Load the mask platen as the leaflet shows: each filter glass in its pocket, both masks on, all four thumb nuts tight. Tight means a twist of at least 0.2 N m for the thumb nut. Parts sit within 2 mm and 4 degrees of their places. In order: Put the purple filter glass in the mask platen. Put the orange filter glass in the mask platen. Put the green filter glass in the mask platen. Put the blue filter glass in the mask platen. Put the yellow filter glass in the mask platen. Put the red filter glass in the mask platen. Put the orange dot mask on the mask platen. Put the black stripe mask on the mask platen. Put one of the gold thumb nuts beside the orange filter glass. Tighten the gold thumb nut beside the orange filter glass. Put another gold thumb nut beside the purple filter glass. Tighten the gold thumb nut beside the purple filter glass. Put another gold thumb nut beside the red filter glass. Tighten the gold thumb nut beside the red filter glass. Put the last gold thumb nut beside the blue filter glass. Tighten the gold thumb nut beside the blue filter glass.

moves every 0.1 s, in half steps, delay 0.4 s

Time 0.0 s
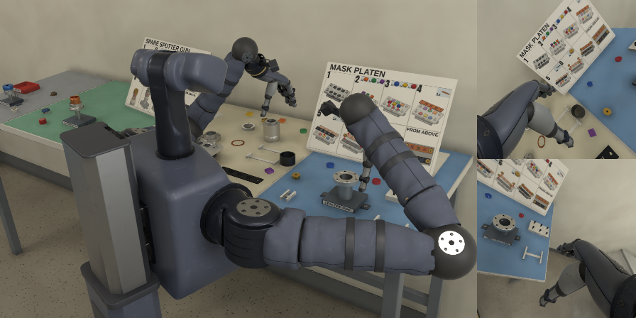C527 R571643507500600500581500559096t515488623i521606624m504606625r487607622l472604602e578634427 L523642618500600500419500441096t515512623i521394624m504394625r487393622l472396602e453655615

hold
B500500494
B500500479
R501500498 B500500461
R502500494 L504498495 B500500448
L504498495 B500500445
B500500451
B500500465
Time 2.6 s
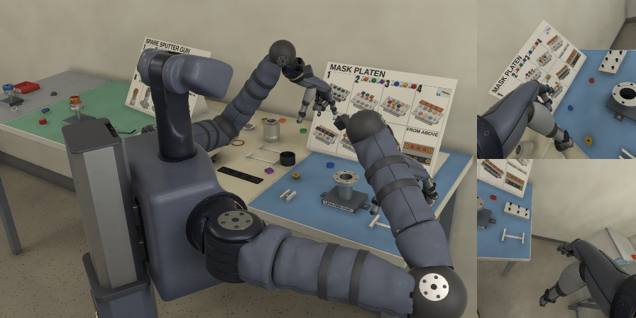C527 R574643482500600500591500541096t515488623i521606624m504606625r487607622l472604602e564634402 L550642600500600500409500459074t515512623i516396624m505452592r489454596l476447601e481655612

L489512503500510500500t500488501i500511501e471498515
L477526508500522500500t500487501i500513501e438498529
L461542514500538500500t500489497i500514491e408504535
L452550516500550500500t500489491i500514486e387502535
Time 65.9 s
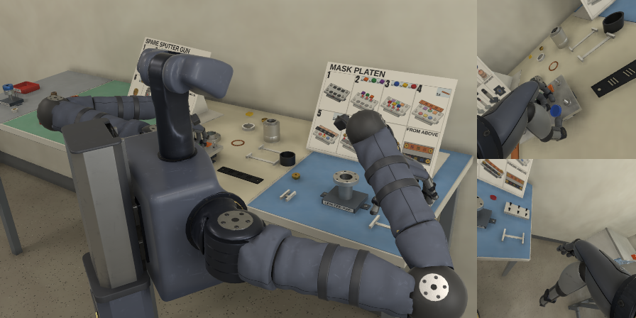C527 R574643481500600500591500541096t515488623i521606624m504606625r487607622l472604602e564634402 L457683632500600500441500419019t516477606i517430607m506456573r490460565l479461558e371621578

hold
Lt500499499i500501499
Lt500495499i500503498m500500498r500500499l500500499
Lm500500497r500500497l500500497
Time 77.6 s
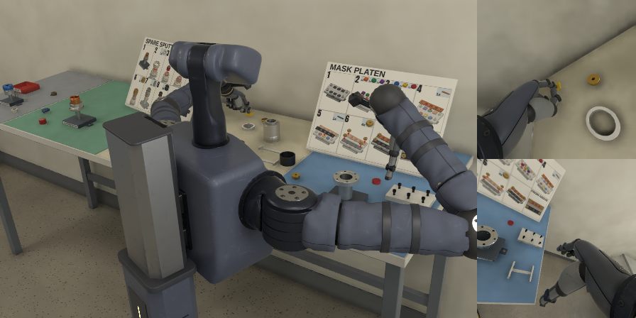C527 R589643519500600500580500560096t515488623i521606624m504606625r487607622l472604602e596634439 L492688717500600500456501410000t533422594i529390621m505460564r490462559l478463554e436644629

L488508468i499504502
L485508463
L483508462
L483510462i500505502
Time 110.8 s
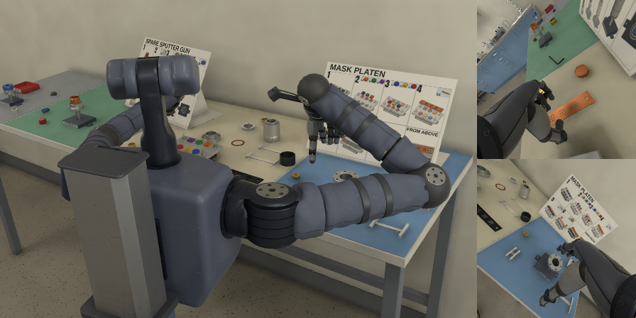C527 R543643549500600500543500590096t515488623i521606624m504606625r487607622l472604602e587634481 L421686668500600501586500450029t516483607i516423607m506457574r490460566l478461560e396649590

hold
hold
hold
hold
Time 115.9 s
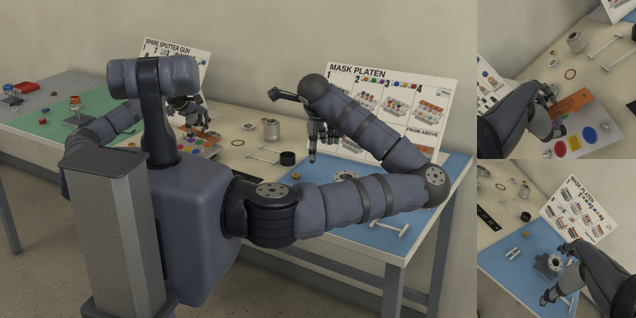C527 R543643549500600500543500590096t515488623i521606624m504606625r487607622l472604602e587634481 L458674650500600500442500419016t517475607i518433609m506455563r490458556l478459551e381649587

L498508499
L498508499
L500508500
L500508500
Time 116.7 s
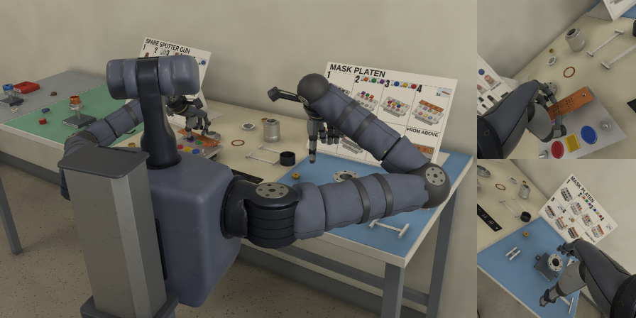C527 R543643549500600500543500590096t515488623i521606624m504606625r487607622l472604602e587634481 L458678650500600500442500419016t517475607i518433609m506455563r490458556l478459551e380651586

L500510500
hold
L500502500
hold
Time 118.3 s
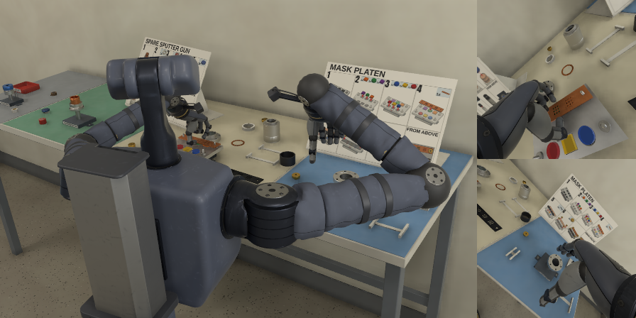C527 R543643549500600500543500590096t515488623i521606624m504606625r487607622l472604602e587634481 L458681650500600500442500419024t517481607i518428608m506456564r490458557l478459551e380652586

L501478496m500500502r500500502l500500502e499484504
L513468483r500500502l500500502
L532466459
L548474438500502500500t499501500i499499500
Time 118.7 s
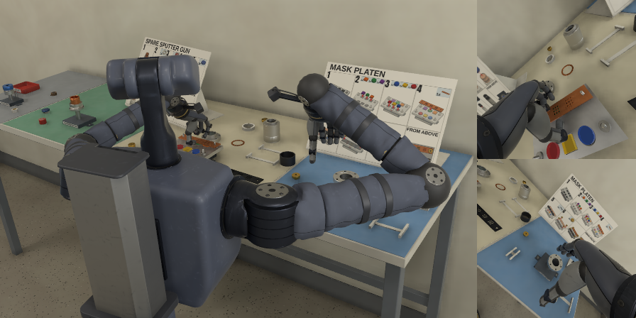C527 R543643549500600500543500590096t515488623i521606624m504606625r487607622l472604602e587634481 L458681650500600500442500419028t517482606i517424608m506456571r490460562l479461556e380652586

L559492427
L565508420500502500500
L563516420500502500500
L563518420498504499500
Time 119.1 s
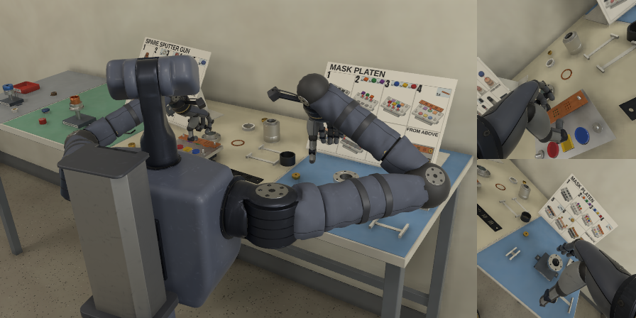C527 R543643549500600500543500590096t515488623i521606624m504606625r487607622l472604602e587634481 L462675645500600500442500419027t517482606i517424608m506457574r490460566l478461560e381650587

L563518420e538508506
L559518427500502500500e542508505
L550514437500502500500
L538510452
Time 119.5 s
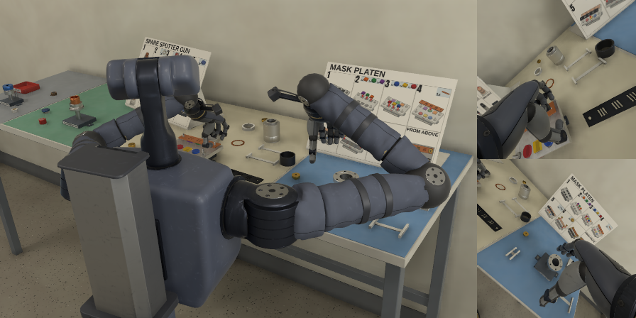C527 R543643549500600500543500590096t515488623i521606624m504606625r487607622l472604602e587634481 L475676629500600501440501420029t516483607i516423608m506457574r490460566l478461560e386652588

L522508471
L513504483500502500500
L506502493
L503502497
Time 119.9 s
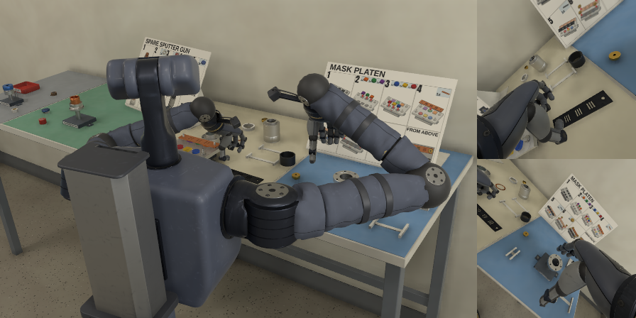C527 R543643549500600500543500590096t515488623i521606624m504606625r487607622l472604602e587634481 L488679613501600500439501421029t516483607i516423608m506457574r490460566l478461560e395655589

hold
hold
L500498500
hold
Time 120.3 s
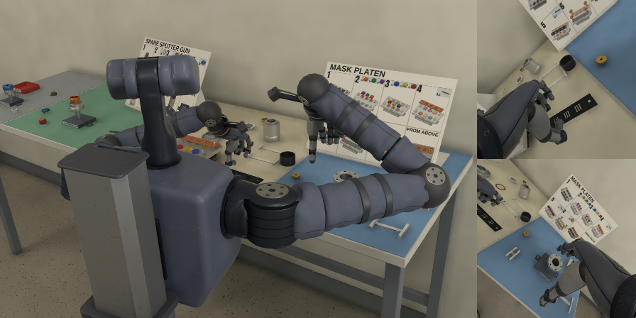C527 R543643549500600500543500590096t515488623i521606624m504606625r487607622l472604602e587634481 L492681608500600500438500421029t516483607i516423608m506457574r490460566l478461560e398656589

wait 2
L498518499
L498536499500498500500
L498546501
L498548501
L498538499
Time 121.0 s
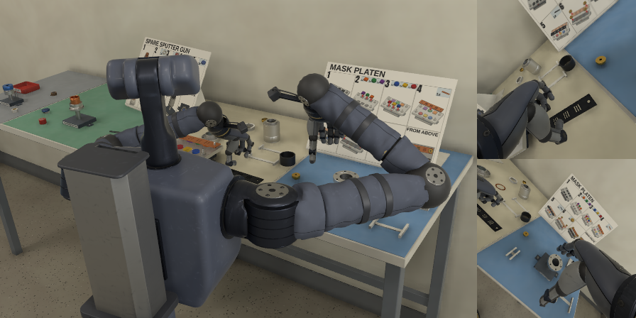C527 R543643549500600500543500590096t515488623i521606624m504606625r487607622l472604602e587634481 L492681608500600500438500421029t516483607i516423608m506457574r490460566l478461560e399656589

L498524499
L500510500
hold
hold
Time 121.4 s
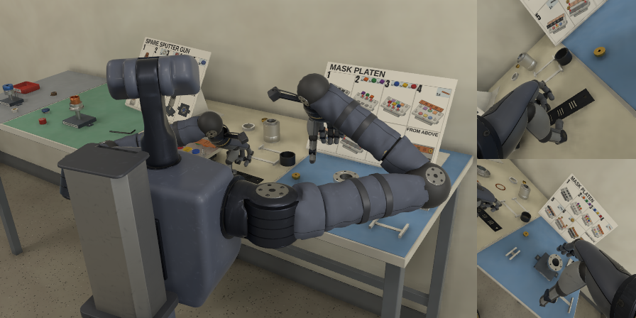C527 R543643549500600500543500590096t515488623i521606624m504606625r487607622l472604602e587634481 L492690608500600500439500421029t516483607i516423608m506456574r490460566l478461560e397660587

hold
hold
L500502500
hold
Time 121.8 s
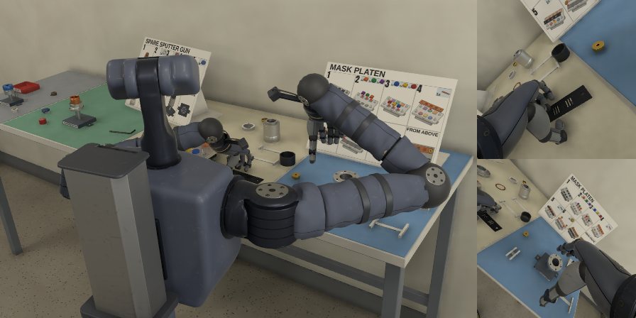C527 R543643549500600500543500590096t515488623i521606624m504606625r487607622l472604602e587634481 L491693608500600500439500421029t516483607i516423608m506457574r490460566l478461560e397662587

hold
L498504499t501495500i501505500
hold
L500502500i501505500
L500502500t500497500i500505500
Li500505500
Li500504501
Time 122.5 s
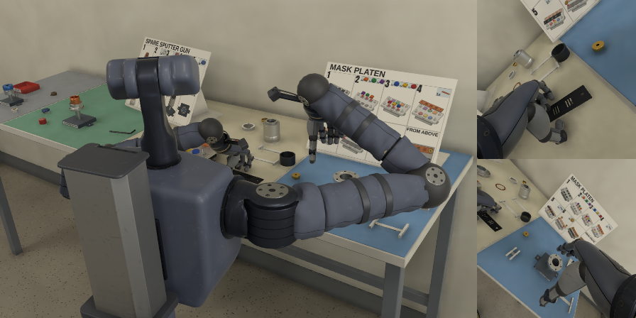C527 R543643549500600500543500590096t515488623i521606624m504606625r487607622l472604602e587634481 L491693608501600500439501421028t516483607i516424607m506457574r490460566l478461560e397662586

Lt501497500i501504501
L500502500t501497500i500500501
Lt501496500i500499500
Lt500496498i500505498r500500499l500500499
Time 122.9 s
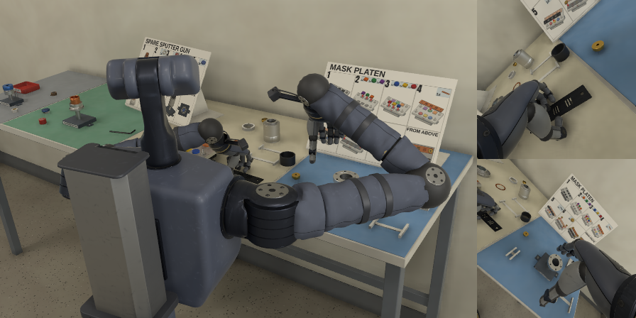C527 R543643549500600500543500590096t515488623i521606624m504606625r487607622l472604602e587634481 L491693608500600500439500421019t516477606i517431607m506457574r490460566l478461560e397662586

Lt501491497i502511496m500500497r500500497l501500497
Lt501487495i503515493
Lm500500497r500500497l501499497
Lt501486494i502515493m500500497r500500497l501500497
Lm500500497r500500497l500500498
L500500500m500500497r500500497l500500498
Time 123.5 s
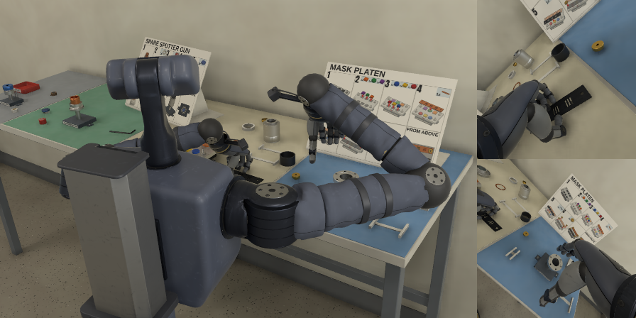C527 R543643549500600500543500590096t515488623i521606624m504606625r487607622l472604602e587634481 L491693608501600500439501421016t517475606i517432607m506456574r490460565l478461559e397662586

L500496500
L500488500m500500497r500499497l500499498
L500480500500500500500
L500470500m500500497l500499498
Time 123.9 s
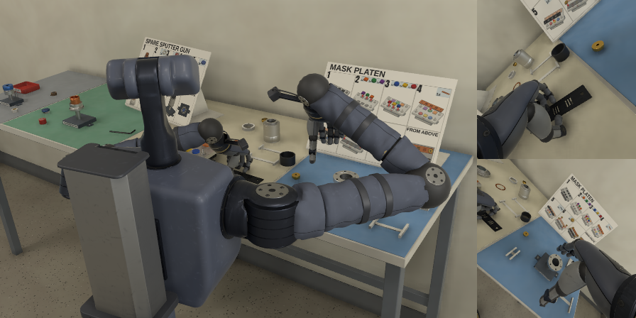C527 R543643549500600500543500590096t515488623i521606624m504606625r487607622l472604602e587634481 L491693608500600500439500421016t517475607i517433608m507456569r490460561l479461555e397662586

L498456501m500499498r499499498
L492442506
L483432510
L469428521500498500500
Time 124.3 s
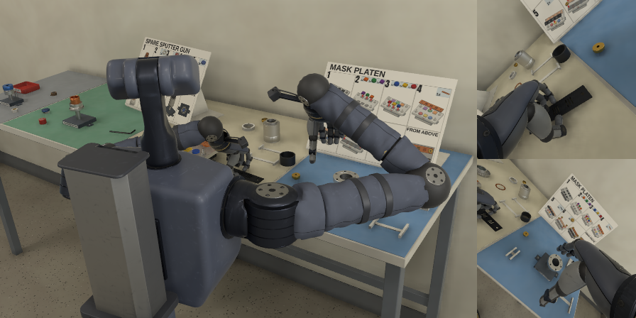C527 R543643549500600500543500590096t515488623i521606624m504606625r487607622l472604602e587634481 L491691608500600500439500421016t517475607i517433608m507456565r490459558l479460553e397661587

L451434534
L436452545
L426474552500498500500
L421492555e435488487
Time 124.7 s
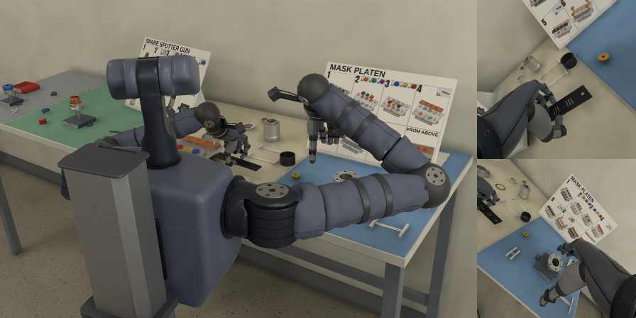C527 R543643549500600500543500590096t515488623i521606624m504606625r487607622l472604602e587634481 L490680609500600500439500421016t518475607i517433608m507455563r490458556l478459551e397656588

L421502555500498500500e434492482
L423506554500498500500e441492482
L426510552
L431510548
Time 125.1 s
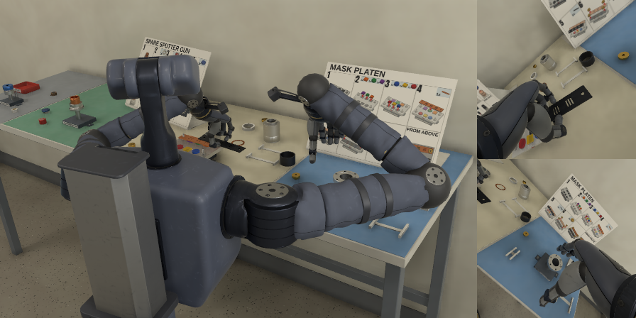C527 R543643549500600500543500590096t515488623i521606624m504606625r487607622l472604602e587634481 L476669618500600500440500420016t518475607i517433608m507455563r490458556l478459551e387651588

L443512541500498500500
L459514528
L477516516
L490514508
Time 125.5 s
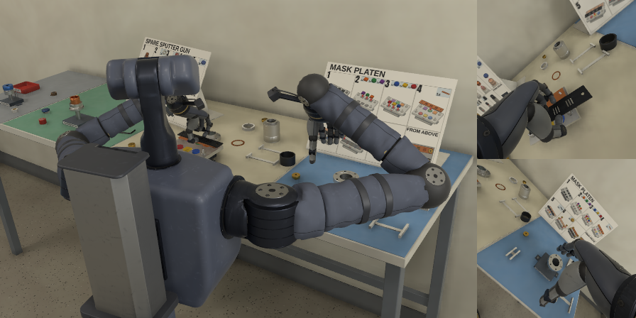C527 R543644549500600500543500590096t515488623i521606624m504606625r487607622l472604602e587634481 L459670630500600500441500419016t518475607i517433608m507455563r490458556l478459551e374649584

hold
hold
Lt499486493m500499499r500499500l500499499
hold
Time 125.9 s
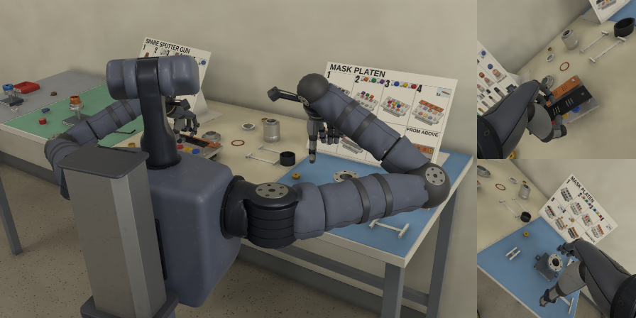C527 R543643549500600500543500590096t515488623i521606624m504606625r487607622l472604602e587634481 L450674637500600500441500419016t518475607i517433608m507455563r490458556l478459551e368650581

hold
hold
L502502501500504500500
L502504501500506500500
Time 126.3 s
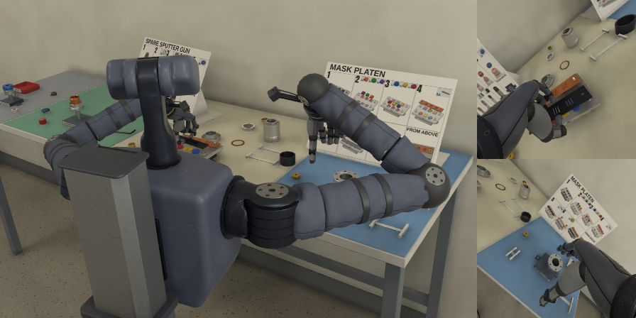C527 R543643549500600500543500590096t515488623i521606624m504606625r487607622l472604602e587634481 L449674637500600500442500419017t517475607i517433608m507455563r490458556l478458551e368650581

L500508500500504500500
L498508499
L499508498
L501508498
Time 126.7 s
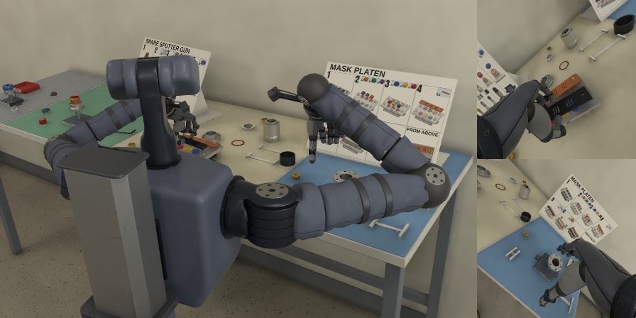C527 R543643549500600500543500590096t515488623i521606624m504606625r487607622l472604602e587634481 L449675638500600500440500420017t517475607i517433608m506454563r490457556l478458551e368650581

L500510500
L500510500
L500508500
L500512500
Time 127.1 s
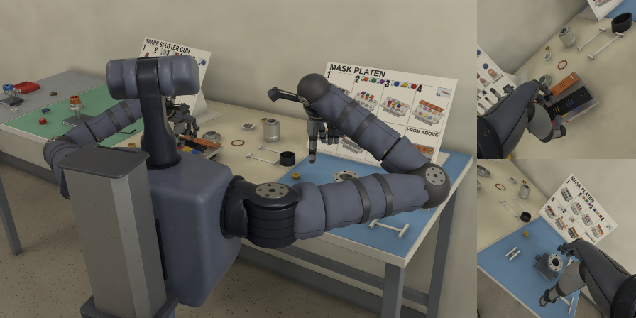C527 R543643549500600500543500590096t515488623i521606624m504606625r487607622l472604602e587634481 L449677637500600500439500421017t516475607i517433608m506454563r490457556l478458551e367651580

L500500500500500500500
hold
hold
hold
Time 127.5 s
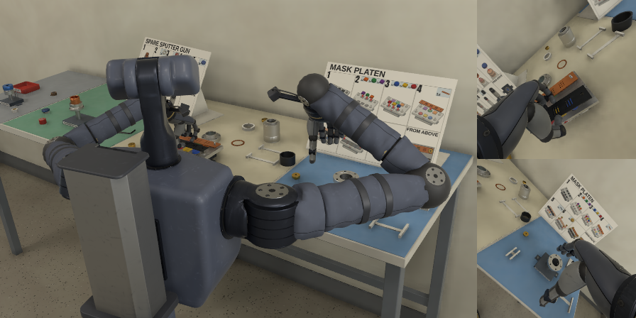C527 R543643549500600500543500590096t515488623i521606624m504606625r487607622l472604602e587634481 L449678637501600500439501421017t516475607i517433608m506454563r490457556l478458551e367652580

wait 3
L501500498499498502500
L501502498499494502500
L501502498500494500500
L499500502
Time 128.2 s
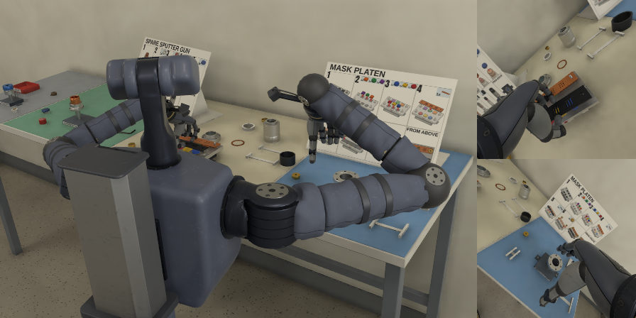C527 R543643549500600500543500590096t515488623i521606624m504606625r487607622l472604602e587634481 L449678637500600500439500421017t516475607i517433608m506454563r490457556l478458551e367652580

L498500501
L499502498
hold
L501502496
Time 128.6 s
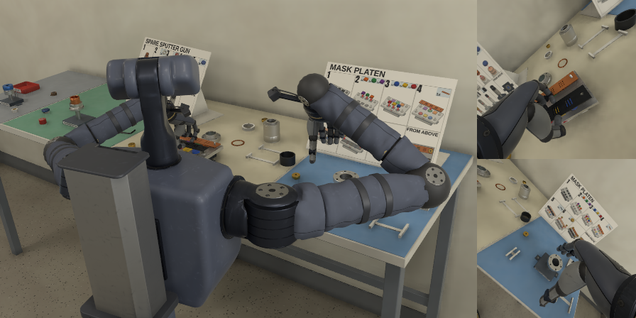C527 R543643549500600500543500590096t515488623i521606624m504606625r487607622l472604602e587634481 L449678637500600500442500419017t516475607i517433608m506454563r490457556l478458551e367652580

L502502499
L502504501
hold
L500502500
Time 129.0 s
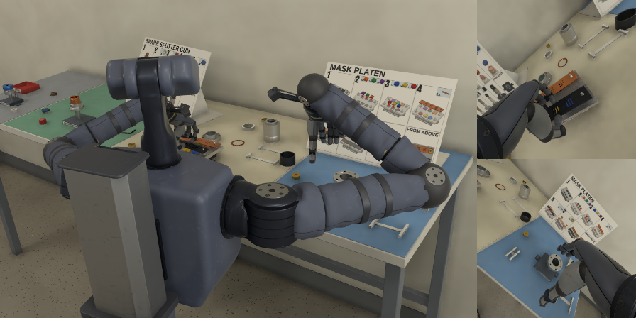C527 R543643549500600500543500590096t515488623i521606624m504606625r487607622l472604602e587634481 L449679637500600500442500419017t516475607i517433608m506454563r490457556l478458551e367652580

hold
L498502499
hold
L500504500
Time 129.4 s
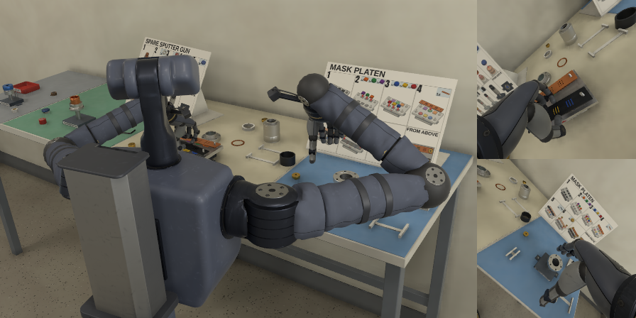C527 R543643549500600500543500590096t515488623i521606624m504606625r487607622l472604602e587634481 L450680637500600500442500419017t516475607i517433608m506454563r490457556l478458551e367652580

hold
hold
hold
hold
L500502500
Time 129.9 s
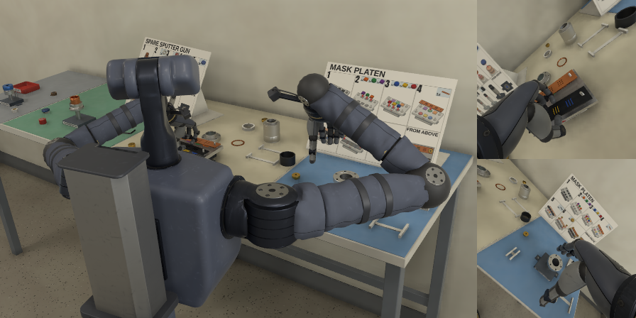C527 R543643549500600500543500590096t515488623i521606624m504606625r487607622l472604602e587634481 L449680637500600500442500419017t516475607i517433608m506454563r490457556l478458551e367652580

L499502502
L499502502
L498502501
L497504497
L499504496
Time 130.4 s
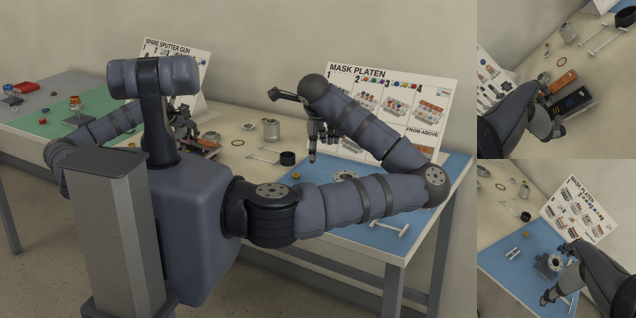C527 R543643549500600500543500590096t515488623i521606624m504606625r487607622l472604602e587634481 L449680637500600500442500419017t516475607i517433608m506454563r490457556l478458551e367653580

hold
L503504497
L504504499
hold
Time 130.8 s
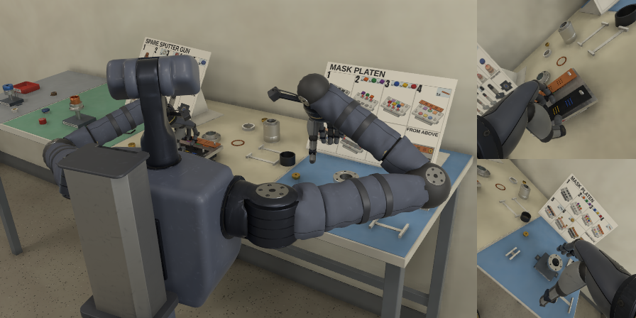C527 R543643549500600500543500590096t515488623i521606624m504606625r487607622l472604602e587634481 L449681637500600500442500419017t516475607i517432608m506454563r490457556l478458551e367653580

L500504500
hold
hold
L500502500
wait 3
Ri499500500m500492500r500498500
Ri497500500m500470494r500475500l501490505
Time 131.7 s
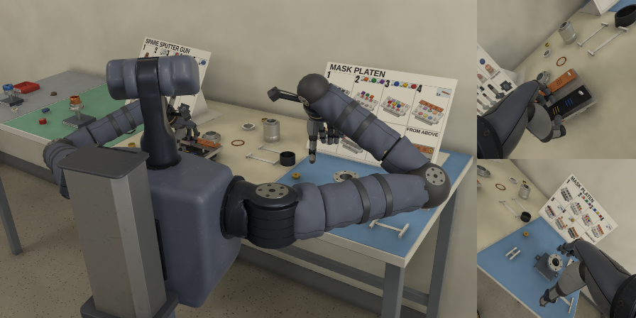C527 R543643549500600500543500590096t515488623i521606624m504606625r487607622l472604602e587634481 L449681637500600500442500419017t516475607i517433608m506454563r490457556l478458551e367653580

Ri495500500m501447474r501445484l504460505
Ri495500500m502450454r502442458l507438483
Rm502471458r502464447l506449456
Rr501489464l503477457
Rr501499486l500499477
Rm500500498r501500496l500501494
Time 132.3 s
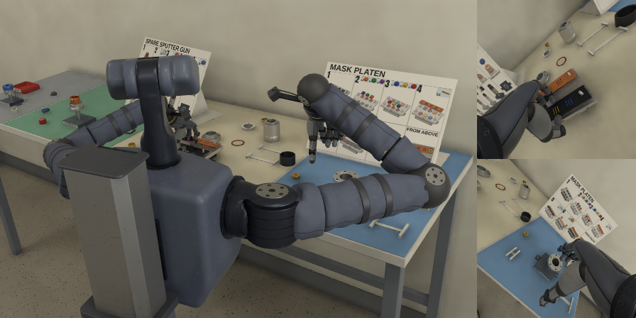C527 R543643549500600500543500590086t515488623i518605624m504572617r488577620l473589609e587634481 L449681637500600500442500419017t516475607i517433608m506454563r490457556l478458551e367653580

Rl501500498
Rl501500498
hold
R499500502t500503501i500492502l500501498 L500504500t500489496i502513494
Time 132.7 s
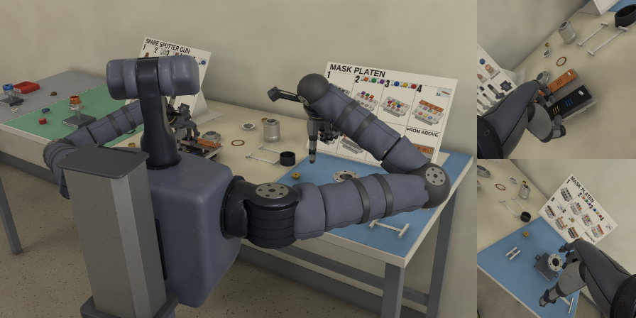C527 R543643549500600500543500590071t515488623i515605624m506543575r490540568l479538564e587634481 L449681637500600500442500419017t516475607i517433608m506454563r490457556l478458551e367653580

R497506510t500511502i500483500l500500498e502496501 Lt500496498i501505498
R497514520t500511501i500484497e500488500 L500502500t500501500i500499500e500500500
R494528538t500512500i500488491e496498515 L500492500t500502500i500498500
R492540554t500508497i501488484e492512531 L500478500t499504500i499496500
R488550567500498500500t500510491i501489487e486524544 L505454495t499506500i499493500m500501502r500501501l500501501
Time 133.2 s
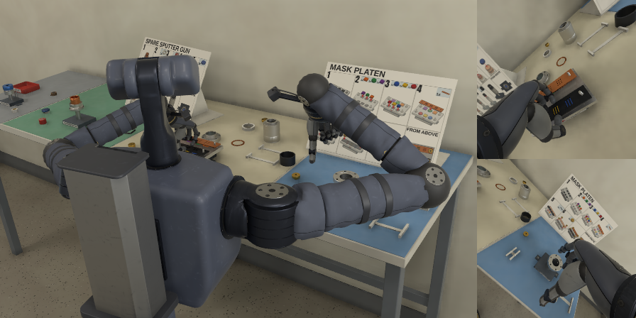C527 R543644549500600500543500590067t515489624i515600625m506544575r491541566l479539560e587634481 L449681637500600500442500419017t516475607i517433608m506454563r490457556l478458551e367653580

R486554573t501512483i501496492e482530549 L509438488t500505500i499493500m500502506r500501504l501503503
R486556575t500510485i500498498e481528549 L512434487m500502507l500501504
R486554575502498501500t500508494i500497499 L512442487i500499500m500501507r500501507l500501503
R485554577t499506504i501489497m500500498r500500498l500500499 L509458488m500500506l501501505
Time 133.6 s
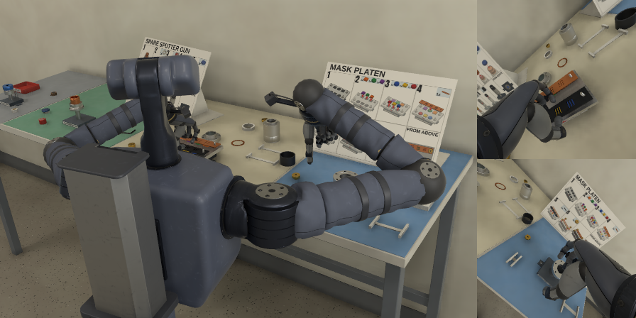C527 R542651559500600499543501590041t515505623i516579612m506544575r491541566l479539559e586634485 L449678637500600500442500419021t516478607i517429608m506454563r490457556l478458551e367652580

R485554577t500503499i500499500m500500499r499500500l500501500 L506472493r500501505l501501504
R486554575502498499500t500499496l500500501 L503486497r500500502l501500504
R487552571m500500501r500500501l500500501 L501496498r500500501
R489544563t501500498
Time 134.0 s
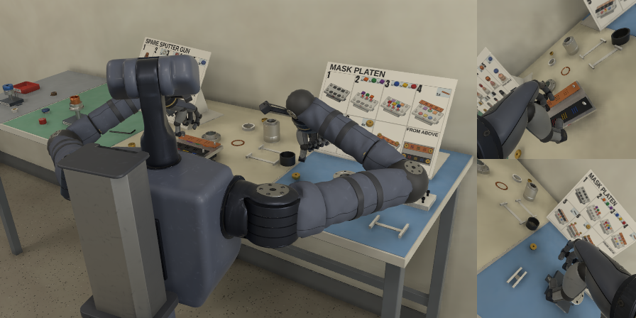C527 R539661573500600499542501591027t516517608i516575608m506544575r491541566l479539559e582640496 L452666635500600500442500419027t516482607i516424608m506457570r490459561l478460554e370648583

R490538551
R492526535t500502500
R497514520
R499506510
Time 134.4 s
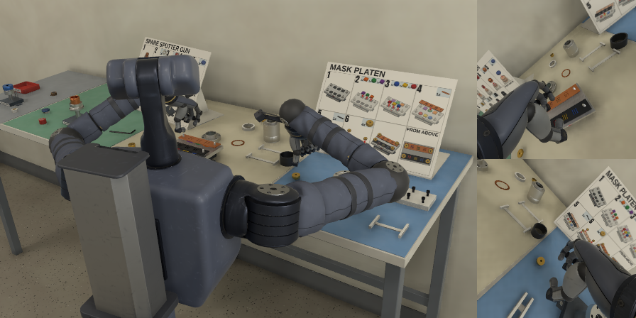C527 R535674591500600499541500591025t516518606i516574607m506544574r490540566l479539560e575646506 L453662633500600500442500419027t516482607i516424608m506457574r490460566l479461559e371646583

R498504506500498500500
hold
hold
R501500498
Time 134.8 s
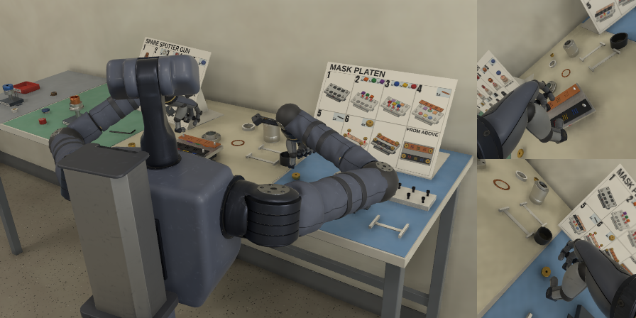C527 R534679598500600500541500591024t516520606i516574607m506544574r490541566l479539560e571648511 L453662634500600500442500419027t516482607i516424608m506457574r490460566l479461559e371646583

hold
hold
hold
R501518498
R501538498
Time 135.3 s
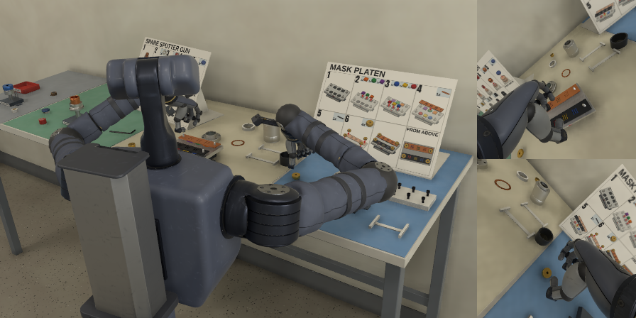C527 R534680599500600500540500592023t516520606i516574607m506544574r490541566l479539560e571649512 L452662634500600500442500419027t516482607i516424608m506457574r490460566l479461559e371646583

R501548498
R501548498
R500538500
R500526500
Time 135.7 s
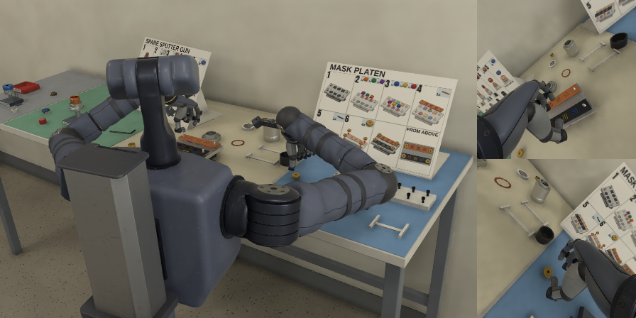C527 R534683599500600500540500592023t516520606i516574607m506544574r490541566l479539560e571650511 L452662633500600500442500419027t516482607i516424608m506457574r490460566l479461559e371646583

hold
hold
R500500500
Rt501504500i501495500
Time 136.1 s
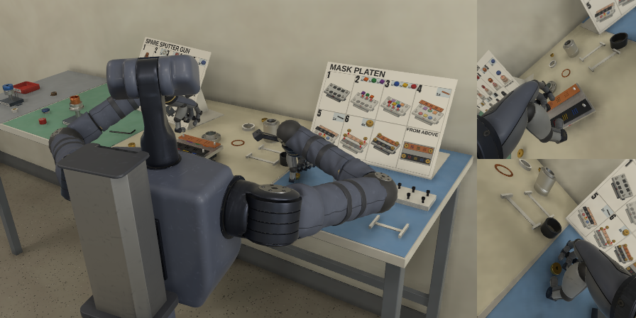C527 R534691598500600500540500592023t516520606i516574607m506544574r490541566l479539560e571655510 L453662633500600500442500419027t516482607i516424608m506457574r490460566l479461559e371646583

R500500500
Ri501495500
Rt500503500i500495500
Ri500495500
Rt500502500i500495500
